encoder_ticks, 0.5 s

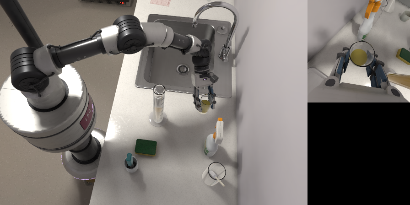R joints -24 74 52 -46 64 -64, 671 107 1040, 24 -60 -76, -92 -38 1, 49. Torso joints 255. Camera 507 -428 2045, -6 46 -89, 99 13 0
1771,2890,2645,1526,2782,1322,49,255

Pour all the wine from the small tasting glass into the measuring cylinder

1768,2890,2627,1537,2813,1326,37,255
